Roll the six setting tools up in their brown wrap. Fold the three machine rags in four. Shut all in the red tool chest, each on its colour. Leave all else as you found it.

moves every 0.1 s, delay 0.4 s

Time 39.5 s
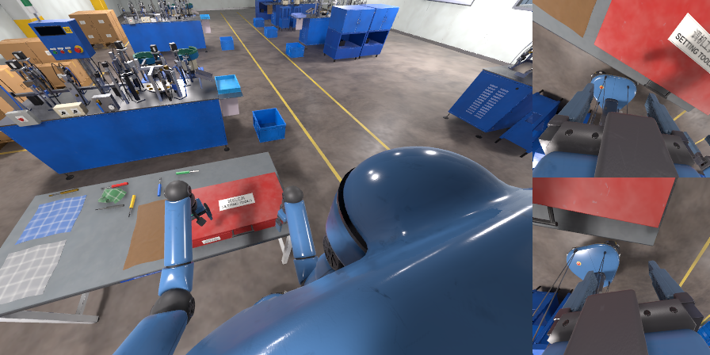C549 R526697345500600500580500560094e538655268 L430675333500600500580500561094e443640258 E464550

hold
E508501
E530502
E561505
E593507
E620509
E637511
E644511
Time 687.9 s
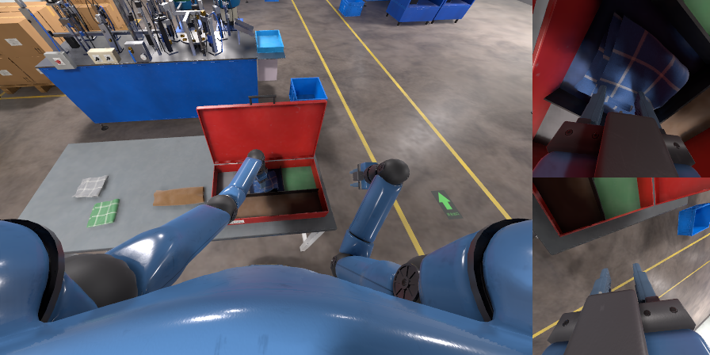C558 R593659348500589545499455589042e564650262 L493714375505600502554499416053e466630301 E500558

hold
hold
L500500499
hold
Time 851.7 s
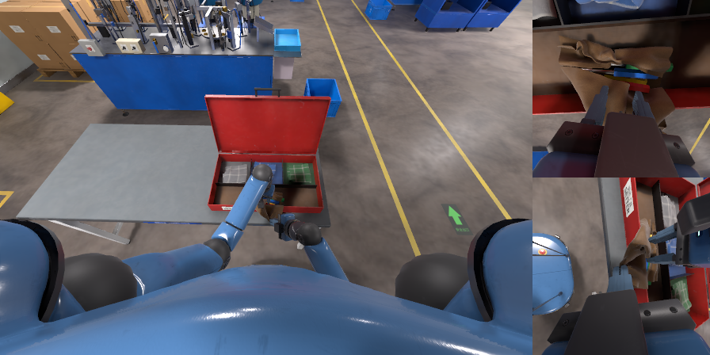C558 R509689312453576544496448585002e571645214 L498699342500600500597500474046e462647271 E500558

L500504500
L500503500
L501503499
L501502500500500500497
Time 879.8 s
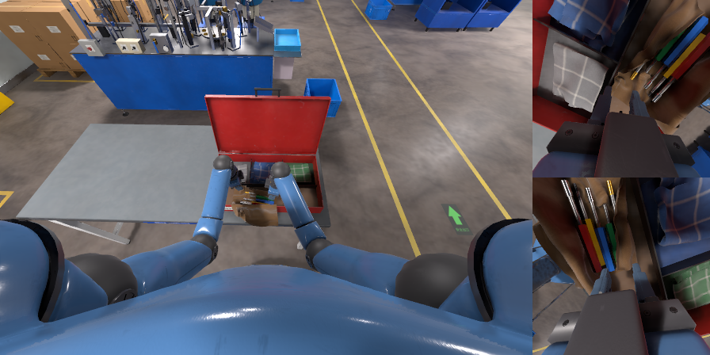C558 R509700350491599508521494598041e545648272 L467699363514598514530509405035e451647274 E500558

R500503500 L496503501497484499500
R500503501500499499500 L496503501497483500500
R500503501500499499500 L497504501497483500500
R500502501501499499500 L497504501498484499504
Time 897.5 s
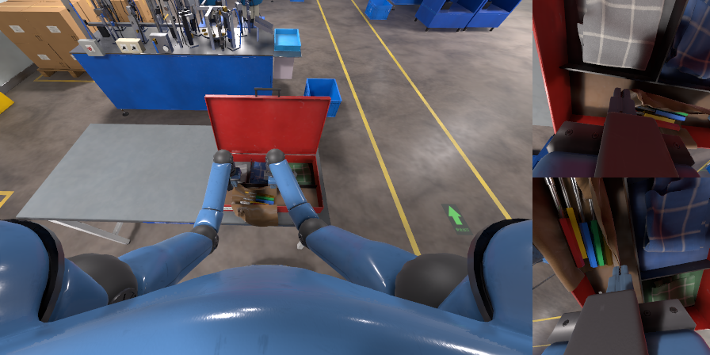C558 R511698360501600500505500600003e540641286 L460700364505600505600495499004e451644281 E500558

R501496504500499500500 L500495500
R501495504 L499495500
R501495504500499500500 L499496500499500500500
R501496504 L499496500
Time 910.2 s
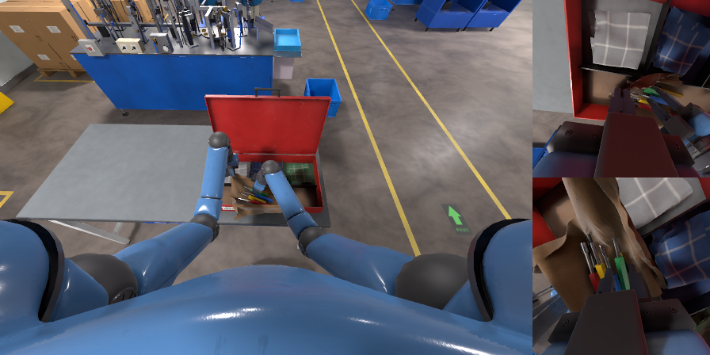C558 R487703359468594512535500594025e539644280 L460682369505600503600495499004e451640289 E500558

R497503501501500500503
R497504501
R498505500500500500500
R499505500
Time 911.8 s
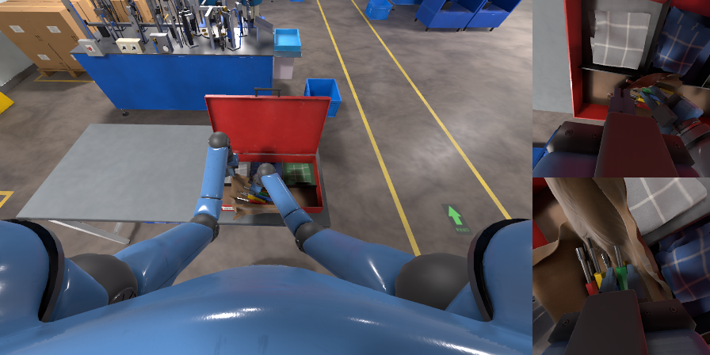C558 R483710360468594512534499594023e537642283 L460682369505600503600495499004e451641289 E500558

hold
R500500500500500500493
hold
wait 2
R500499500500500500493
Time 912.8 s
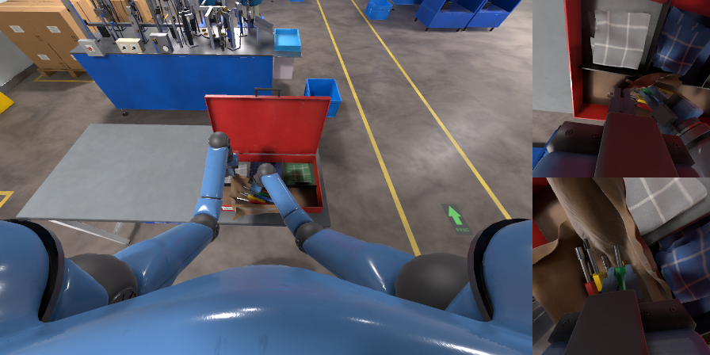C558 R483710360468594512533500594017e537642283 L460682369505600503600495499004e451640289 E500558

hold
R500499500 L499502500
R500498499 L497505501
L496508501501500500500
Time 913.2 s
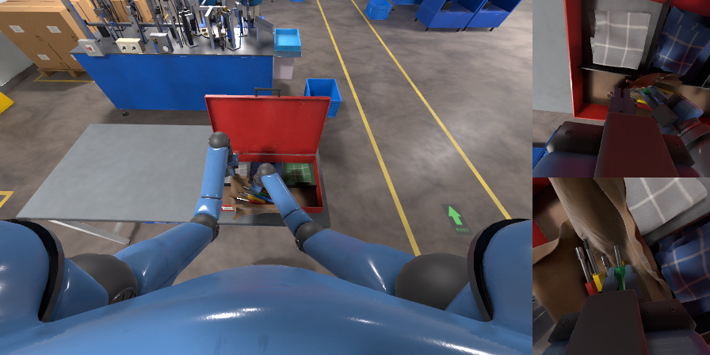C558 R483710360468594512533500594017e537642283 L460682369505600503600495499004e451640289 E500558

R501499499 L496510501
R502498499 L496511501
R502498499 L496511502
R502498499 L496511502
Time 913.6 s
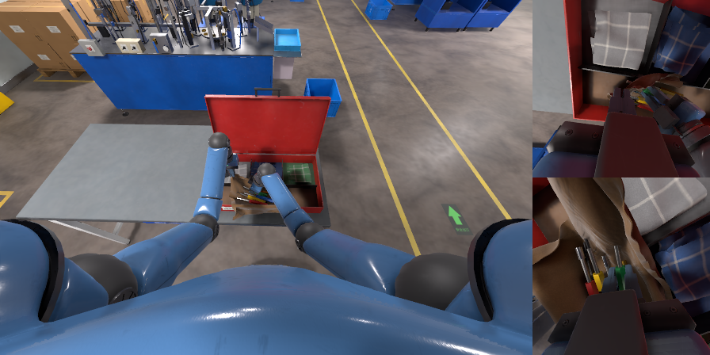C558 R483710360468594512533500594017e537642283 L459683369505600503600495499004e451641289 E500558

L496511502
R502498499 L496511501
R503498498 L496512501
R504498498 L496512501
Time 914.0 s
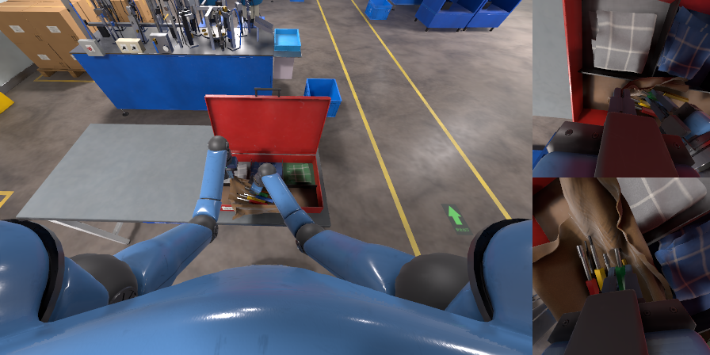C558 R483709360468594512533500594017e537642282 L457688370505600504600495499004e450641288 E500558

R504498498 L496510502
R504498498 L496510501
R504499498 L496509500
R503499499 L497507500
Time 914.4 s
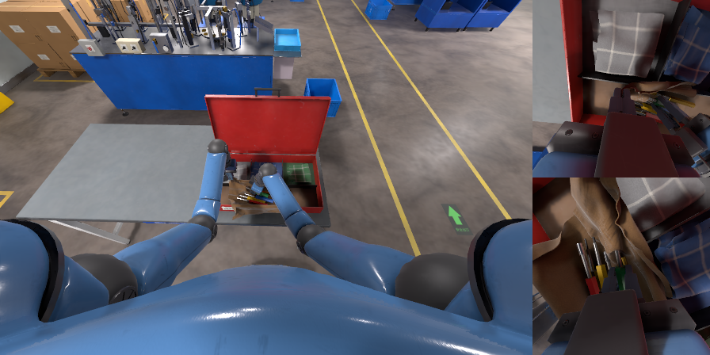C558 R484709359468594512533500594017e538643281 L455694370505600504600495499004e450641288 E500558

R502499500 L498505501
R501499500
hold
hold
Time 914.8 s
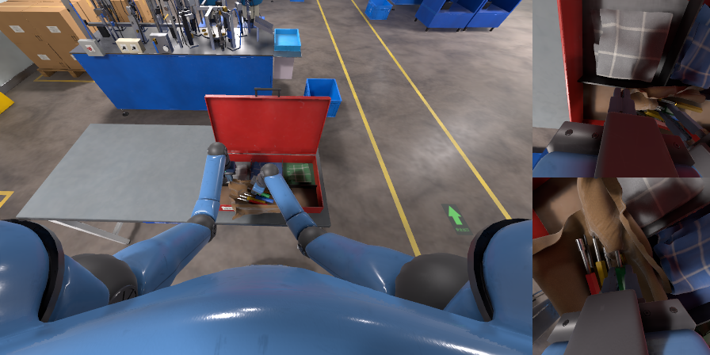C558 R486708358468594512534500594017e539644280 L454699371505600504600495499004e449641288 E500558

L500500499500500499500
hold
hold
hold
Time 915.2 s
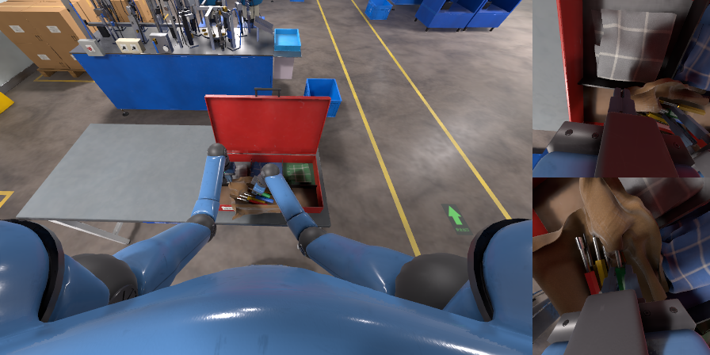C558 R487708358468594512533500594017e539644280 L453700371505600504600495499004e449641289 E500558

R502499499
R503499498
R504499498
R504499498
R504499498
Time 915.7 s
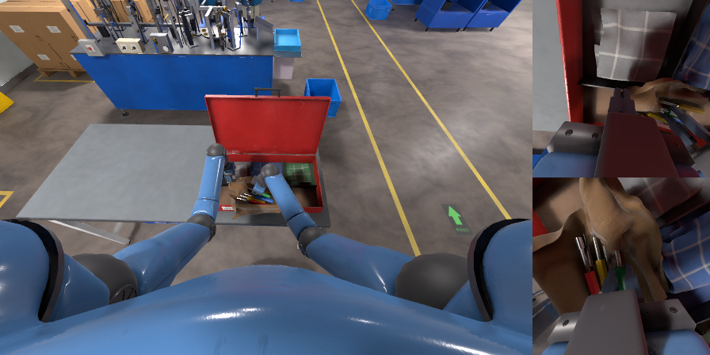C558 R487708358468594512533500594017e540644280 L453700371506600504600494499004e449641289 E500558

R505499498
R506498498
R506498498
R506499498
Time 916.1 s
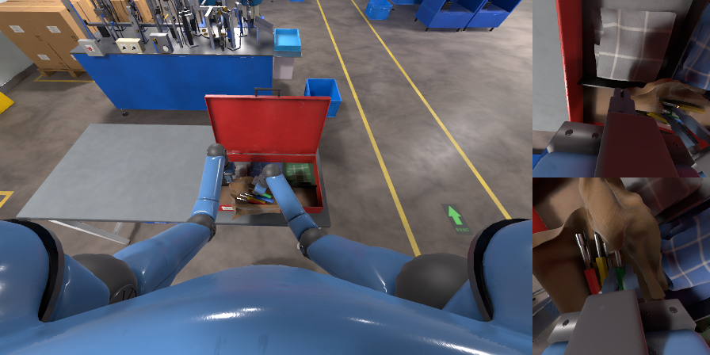C558 R488708358468594512533499594017e540644279 L453700371506600504600494499004e449641289 E500558

R506499498
R506499498
R506499497
R506499497
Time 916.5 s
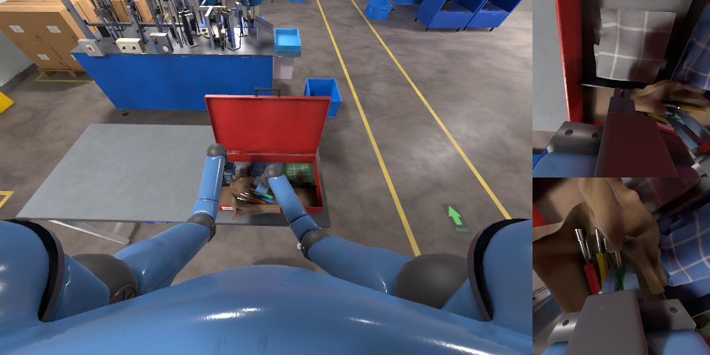C558 R490707357468594512533500594017e542645278 L453700371507600504600493499004e449641289 E500558

R507499497499501500500
R507499497
R508499498
R500499500500500500500 L500499500500500500500
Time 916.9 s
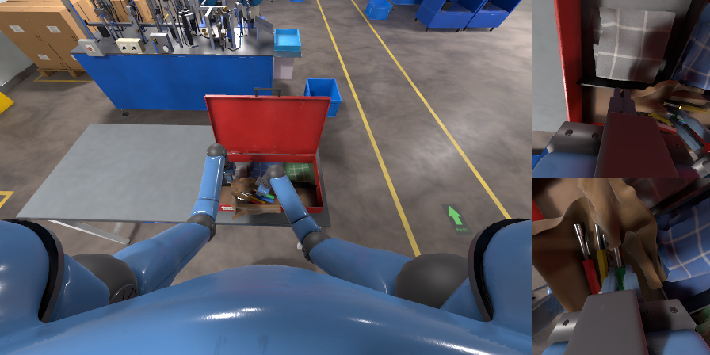C558 R492707356468594512533500594017e543646276 L454700371507600504600493499004e449641289 E500558

R498500500
R501500500
hold
hold
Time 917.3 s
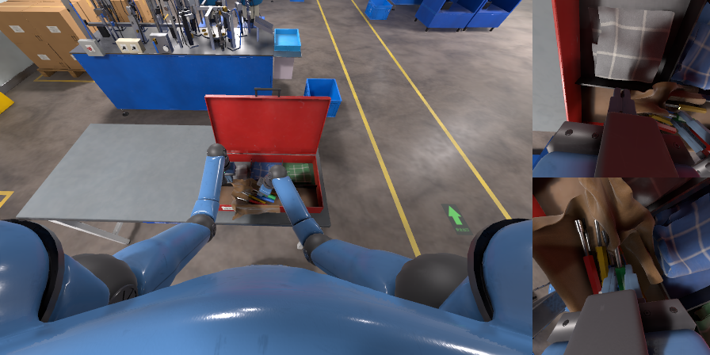C558 R494707356467594511534500594017e544646275 L454700371508600503600493499004e449641289 E500558

hold
hold
hold
hold
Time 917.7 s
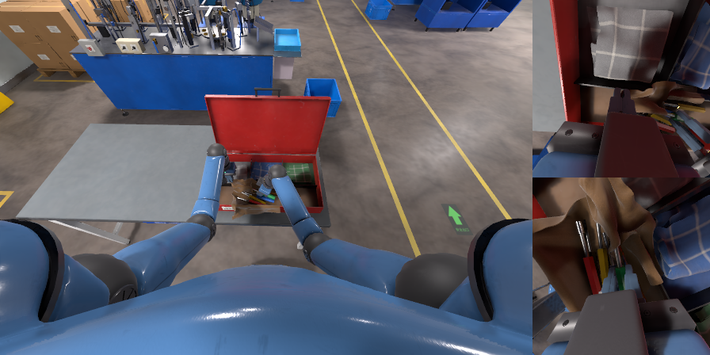C558 R493707356467594511533500594017e543646276 L454700371508600503600492499004e449641289 E500558

R502500500
R503500500500501499500
hold
R504500499
R505500499
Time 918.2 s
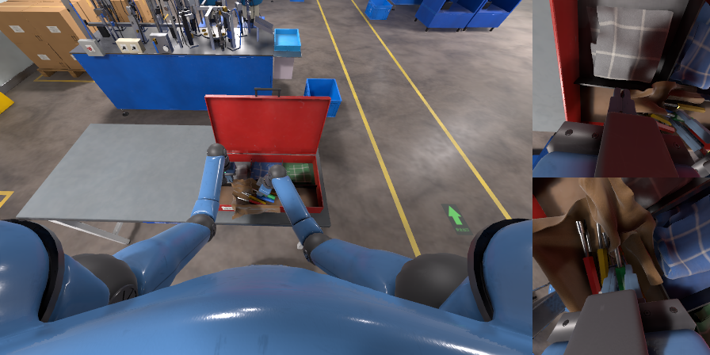C558 R493707356467594511533500594017e543646276 L454700371508600503600492499004e449641289 E500558

R505500499
R505500498
R506500498
R506500498
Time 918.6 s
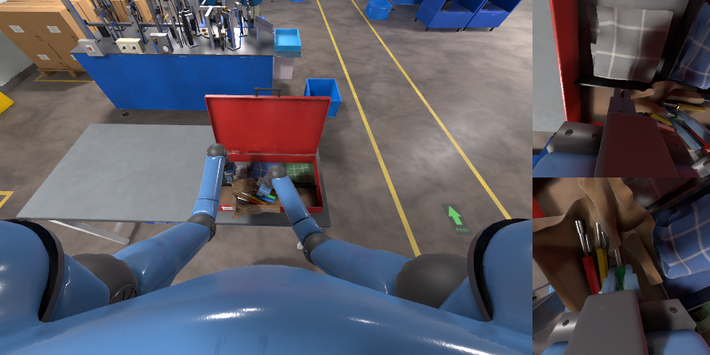C558 R494707356468594511534500594017e543646276 L454700371508600503600492499004e449641289 E500558

R506501498
R507501498
R507501498
R507501497
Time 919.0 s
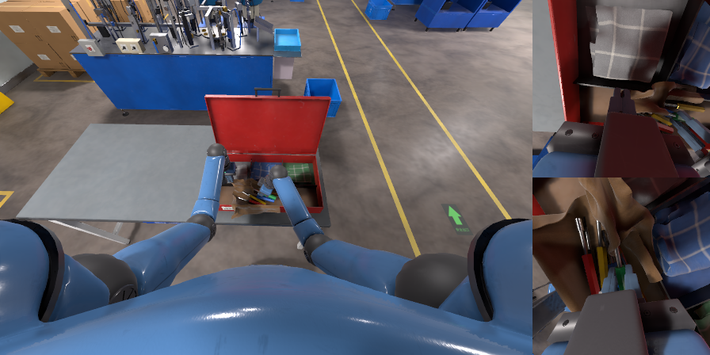C558 R495707356467594512534500594017e544646275 L455700371509600503600491499004e449641289 E500558

R507501497
R507501497500501498500
R508501497
R509501497
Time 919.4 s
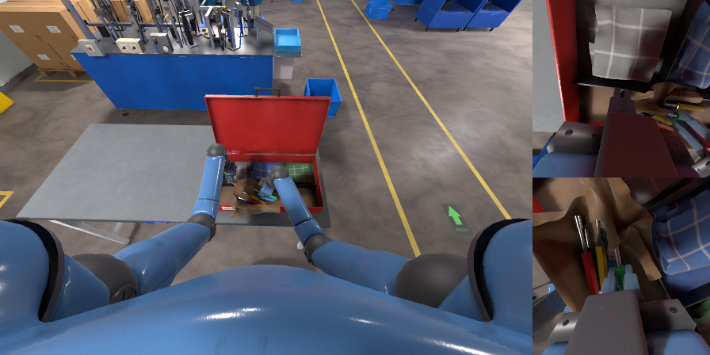C558 R496707355467594512533500594016e544647274 L455700371509600503600491499004e449641289 E500558

R509501497
R509501497
R500500500500500500500 L500499500500500500500
R500501500499501499500
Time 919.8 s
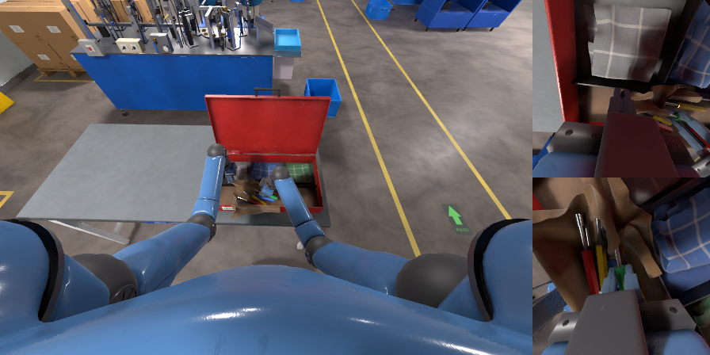C558 R496707355467594512534499594016e545647273 L455700371510600503600491499004e449641289 E500558

hold
hold
R503500499500500499500
hold
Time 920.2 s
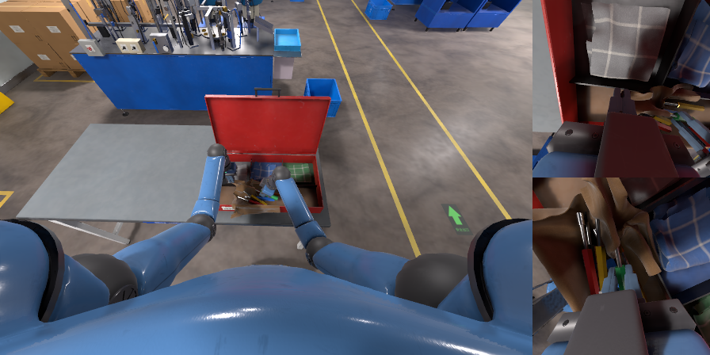C558 R496706355466593513533499594016e545647273 L456700370511599502599489499004e449641289 E500558

R503501499
hold
hold
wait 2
R501501500499501498500 L495499501501500502500
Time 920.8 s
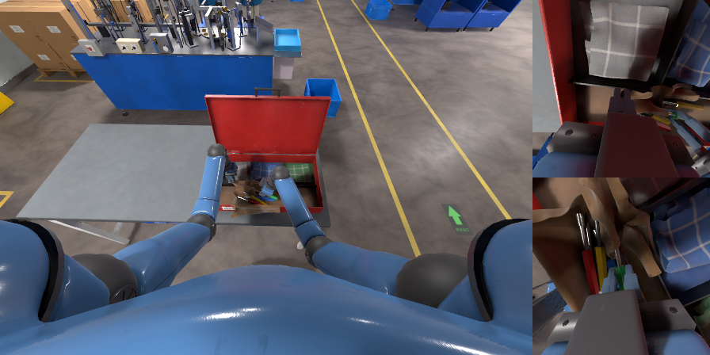C558 R496707355467594512533499594016e545647274 L456700371511599502599489499004e449641289 E500558

R498501501 L494499502501500503500
R495500502 L493498502501500503500
R494501503 L493498502501500503500
R493501504 L494498502501500504500
R492500504500501499500 L495498502
R492500503500500499500 L497497501500500503500
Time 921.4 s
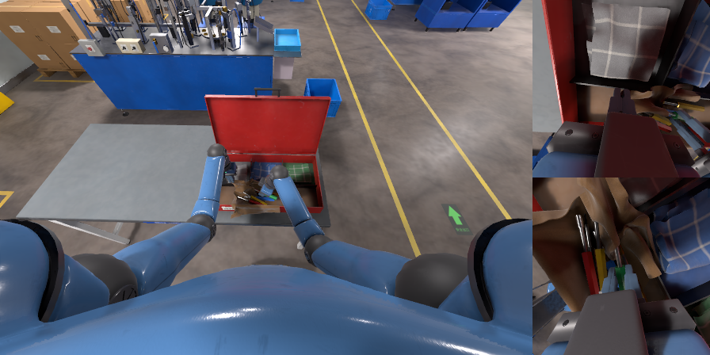C558 R495707355468594512534500594016e544646275 L456700371510599503600490499004e449641289 E500558

R491499503500498500500 L498497500
R491499503500497500500 L499496500
R491499503500497500500 L499496500
R491499503500496500500 L499496499
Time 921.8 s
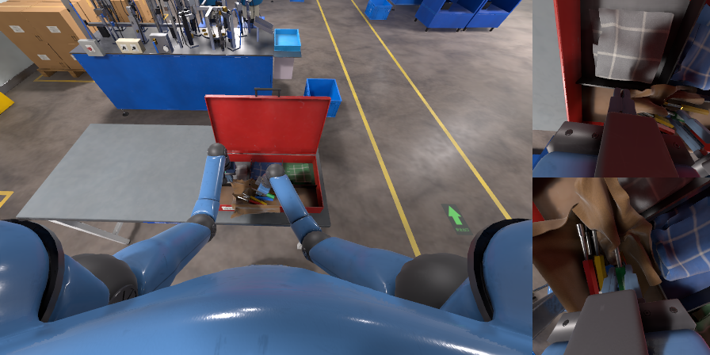C558 R492707357470595512534500594016e542645278 L454700372506600504600494499004e449640289 E500558

R491499502500496500500 L499495498
R491499502500497500500 L499495498
R491498502500497501500 L499495499
R493499502500497501500 L500496499
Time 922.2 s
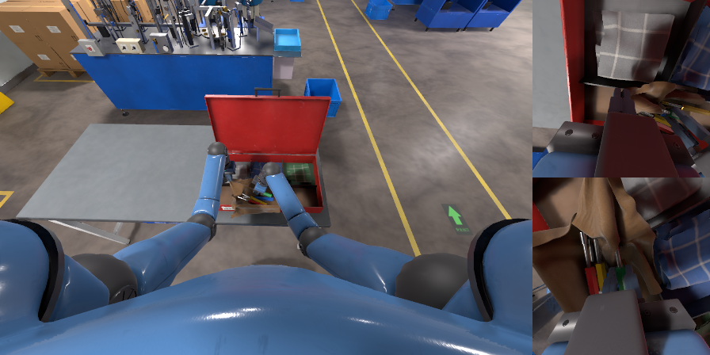C558 R488707358470595510531500595016e540644280 L453698372504600504600496499004e449640289 E500558

R496500501500498500500 L500497499
R498499501
L500499499
hold
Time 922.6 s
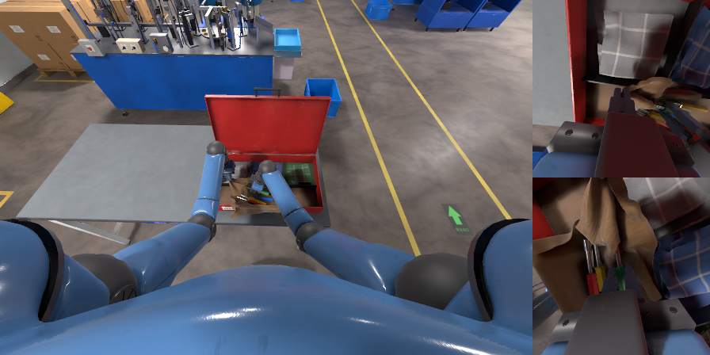C558 R484706359469595508526500597016e537642283 L453696371504600504600496499004e449641289 E500558

hold
hold
hold
hold
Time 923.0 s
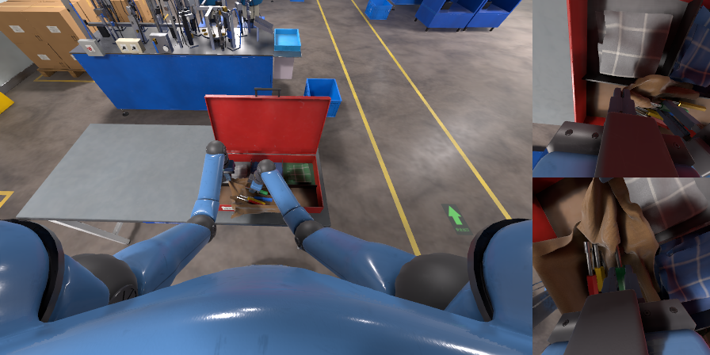C558 R483706360469595508524500597016e537641284 L453695371504600504600496499004e449641288 E500558

R501500499500499500500 L502501499
R503501497500497501500 L504502497
R505503496500495501500 L505503496
R505504496501494501500 L505504496
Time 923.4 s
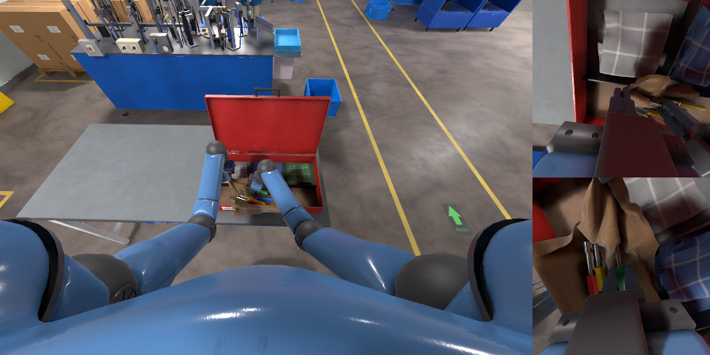C558 R483706360469595508524500597016e537641284 L453695371504600504600496499004e449641288 E500558

R504504497500495501500 L505505496501500499500
R503504498500495501500 L504505496
R502506498 L503504496
R502508498500499500500 L503504496
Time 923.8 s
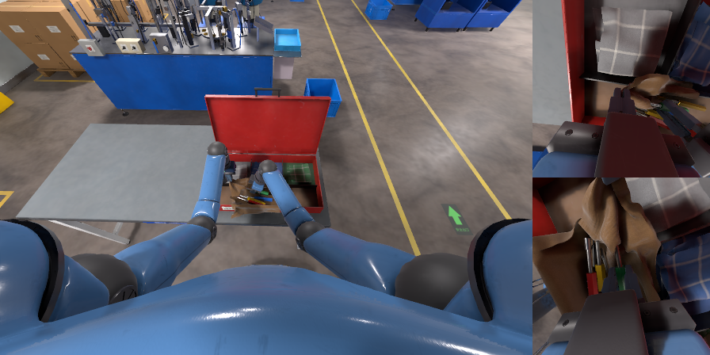C558 R484707359468594506520500598016e538642284 L454696370504600504600496499004e450641287 E500558

R502507499 L503504497
R502506499 L503503497
R501505499 L502503497
R500505499 L501502498
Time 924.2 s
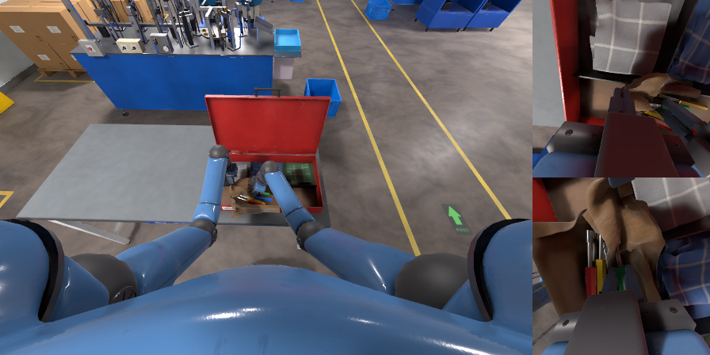C558 R486709358466594505513500599016e538642284 L456698368505600504600495499004e450642285 E500558

R500505499
hold
hold
hold
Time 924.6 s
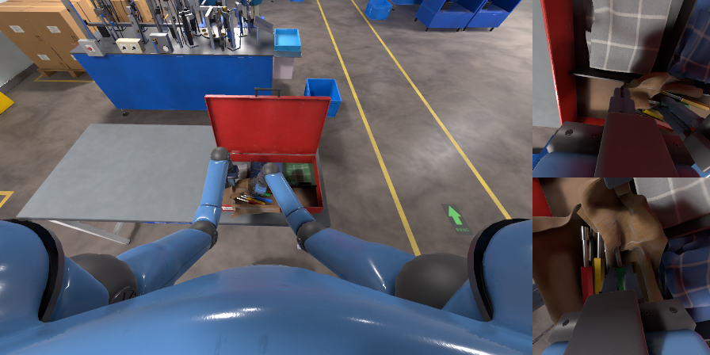C558 R486711358467594505513500599016e538642284 L457700367505600505600495499004e450643284 E500558

hold
R500500500500500500500 L500500500
hold
hold
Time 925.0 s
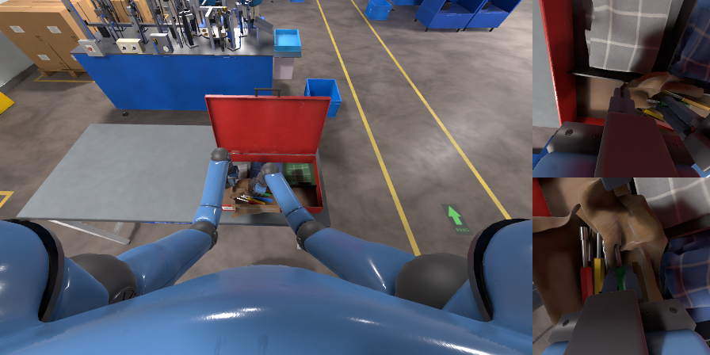C558 R486712358467594505513499599016e538642284 L457700367505600504600495499004e450643284 E500558

hold
hold
R500499500
hold
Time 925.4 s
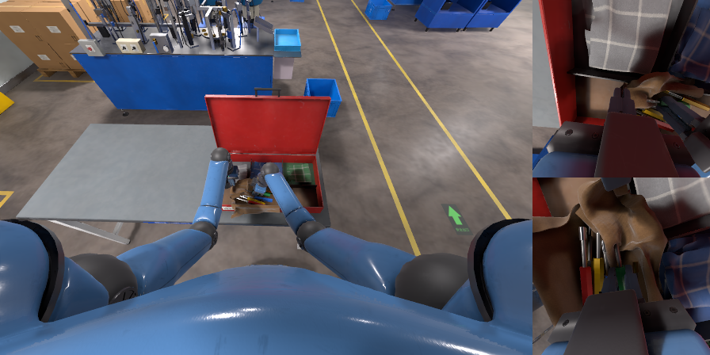C558 R486712358467594505513500599016e538642284 L457700366505600504600495499004e450643284 E500558

R500500500
hold
R500500500500500500514
R500500500500500500505
